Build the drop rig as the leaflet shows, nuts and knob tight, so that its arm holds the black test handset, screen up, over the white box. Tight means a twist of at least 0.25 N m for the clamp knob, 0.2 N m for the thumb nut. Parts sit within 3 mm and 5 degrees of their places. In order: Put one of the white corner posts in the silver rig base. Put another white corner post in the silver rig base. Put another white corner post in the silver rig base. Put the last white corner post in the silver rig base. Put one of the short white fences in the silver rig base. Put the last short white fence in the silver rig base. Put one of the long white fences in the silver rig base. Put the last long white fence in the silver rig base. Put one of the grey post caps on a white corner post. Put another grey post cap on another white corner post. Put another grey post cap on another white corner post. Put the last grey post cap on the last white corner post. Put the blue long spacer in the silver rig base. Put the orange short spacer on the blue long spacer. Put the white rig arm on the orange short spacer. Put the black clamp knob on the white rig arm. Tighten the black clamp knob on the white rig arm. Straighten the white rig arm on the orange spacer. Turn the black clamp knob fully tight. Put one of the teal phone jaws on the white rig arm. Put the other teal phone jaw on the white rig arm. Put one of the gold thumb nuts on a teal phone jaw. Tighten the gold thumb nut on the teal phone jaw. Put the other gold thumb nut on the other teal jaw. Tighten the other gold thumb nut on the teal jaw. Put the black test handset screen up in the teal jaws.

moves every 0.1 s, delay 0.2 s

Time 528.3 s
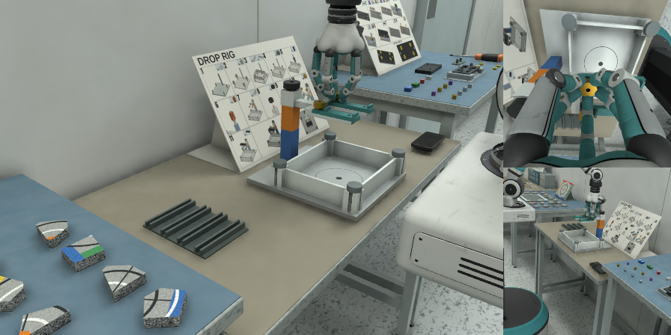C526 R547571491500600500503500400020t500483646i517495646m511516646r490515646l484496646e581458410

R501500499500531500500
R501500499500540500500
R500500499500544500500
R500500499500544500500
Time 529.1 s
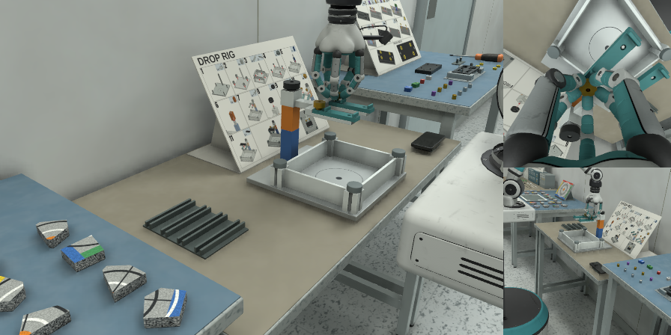C526 R547571491500600500416500445020t500483646i517495646m511516646r490515646l484496646e581458410

R499499499500544501500
R499499499500545501500
R499500499500545500500t499510495i489505495l512505494
R499500499500544500500
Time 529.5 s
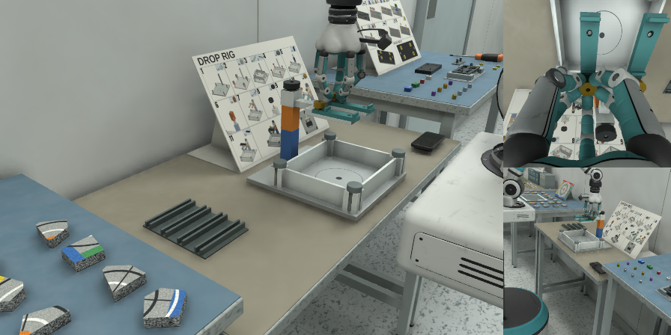C526 R547571491500600500402500518020t500483646i517495646m511516646r490515646l484496646e581458410

R499500499500544501500
R499500500500545501500t499510495i488506493l512505493
R499500500500545500500
R499500500500544500500
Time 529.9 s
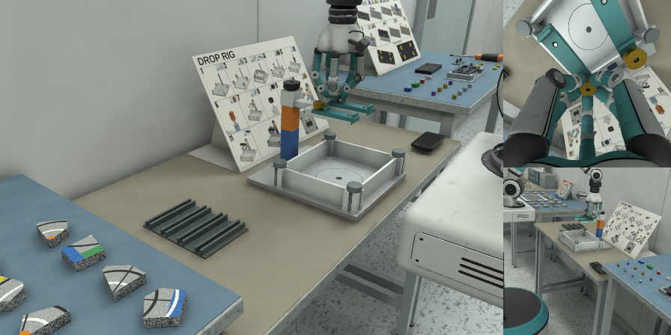C526 R547571491500600500427500569020t500483646i518495647m511516646r490515646l484496647e581457410

R499500500501544501500
R499501500501545501500
R499500501500545501500
R499500501500544501500
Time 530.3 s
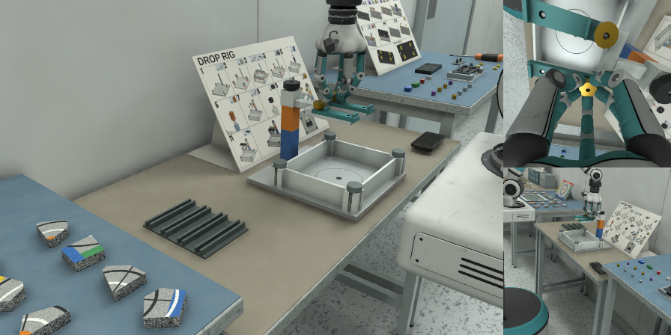C526 R547571491500600500486500599020t500483646i517495646m511516646r490515647l484496646e581458410

R499500501500544500500
R500500501500544500500
R500500501501545500500
R500500501501545500500
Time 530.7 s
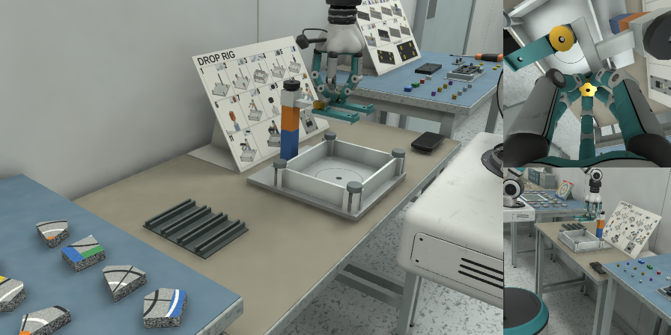C526 R547571491500600500550500586020t500483646i517495646m511516646r490515647l484496646e581458410

R500500501500544501500
R500500502500544501500
R500500502501545500500
R500499501501545500500
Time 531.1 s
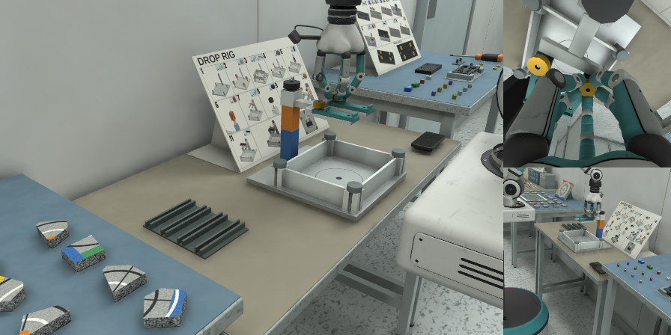C526 R547571491500600500593500537020t500483646i517495646m511516646r490515647l484496646e581458410

R501499500500544500500
R501499500500544500500t499510495i489504494m493485492r505492495l512506492
R501499500500544500500
R502499499501543500500
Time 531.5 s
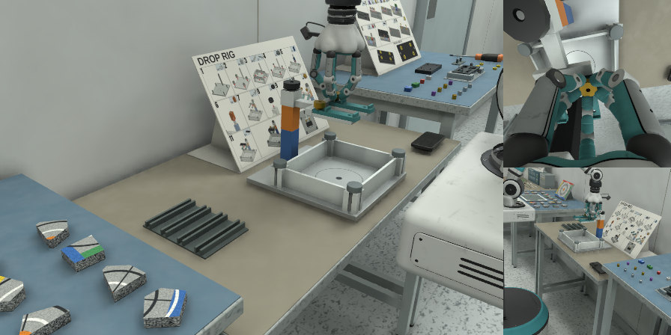C526 R546571491500600500593500463020t500483646i517495646m511516646r490515647l484496646e581458410

R502499499500536500500
R502499499500525500500
R502499499500513500500
hold
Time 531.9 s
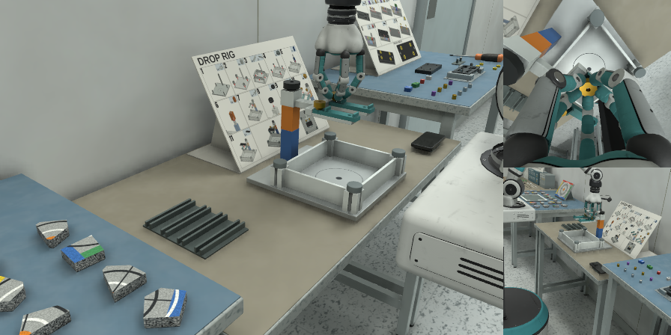C526 R546571491500600500562500421020t500483647i518495646m511516646r490515646l484496646e581458410

R502499499500501500500
Rt499510495i489505494r504492496l512505494
Rt499510495
Rt499508496i492504496m494489494r503494497l509503495
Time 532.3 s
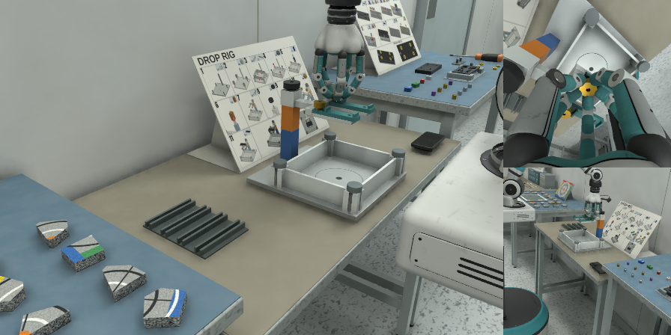C526 R546571491500600500558500418020t500483647i518495646m511516646r490515646l484496646e581458410

Rt500503499i497501499m498496498r501498499l503501498
Rt500499500i501500500m501500500r500501500l500500499
R502500499m501501500l499500500
Rr500501500
Rt500500499i501500499m501501500r499501499l499501499
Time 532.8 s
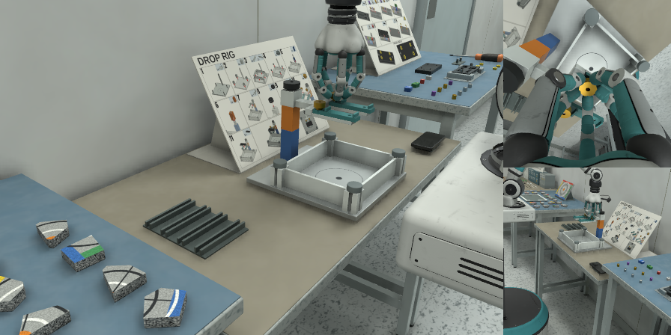C526 R547571491500600500558500418023t500481647i519494647m512516646r489516647l483495647e581457410

Rt500498499i503499499m503503500r498503499l497500499
Rt500493499i507498500m505507500r496505500l493498499
Rt500492500i505498501m506508501r497504501l493497500
Rt500495500i503499501m505507501r497502501l496498501
Rt500499500m502503501
Rt500501500m499499500
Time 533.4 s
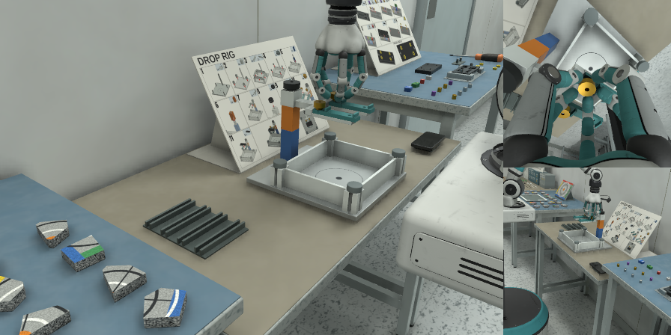C526 R547571491500600500558500419034t500475646i524493646m515521646r487520646l477494646e581458410

R501498500500498500500m498497500
R501498500500488500500m498497500
R501499499500477500500
R500500499500463500500
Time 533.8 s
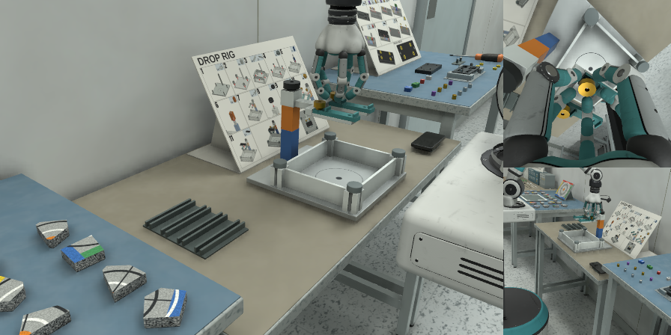C526 R547571491500600500559500419037t500474646i525492647m516523646r485520647l476493647e581458410

R500499499500453500500
R500499499500449500500
R501499499500448501500
R501499500500448501500
